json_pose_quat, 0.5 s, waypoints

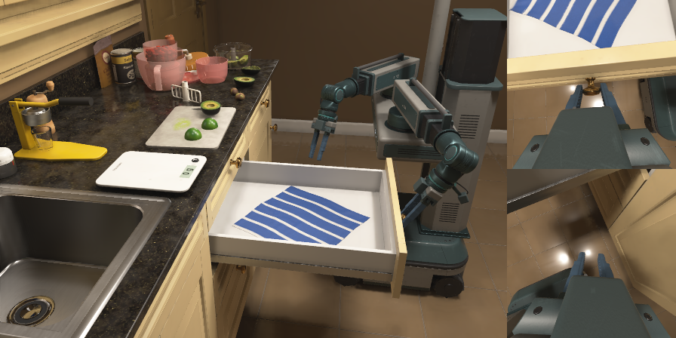R 369 262 658, 20 37 -91, 88 -47 0, 25. L 89 649 666, 50 0 -87, -1 -100 -1, 34. Camera 289 1776 1420, 18 -86 -48, -98 -19 -3
{"right": {"position": [0.369, 0.262, 0.658], "rotation": [0.112, -0.838, -0.500, -0.187], "gripper": 0.025}, "left": {"position": [0.089, 0.649, 0.666], "rotation": [0.003, -0.966, 0.004, -0.258], "gripper": 0.034}}

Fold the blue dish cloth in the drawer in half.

{"left": {"position": [0.085, 0.647, 0.669], "rotation": [0.004, -0.963, 0.000, -0.269], "gripper": 0.050}}
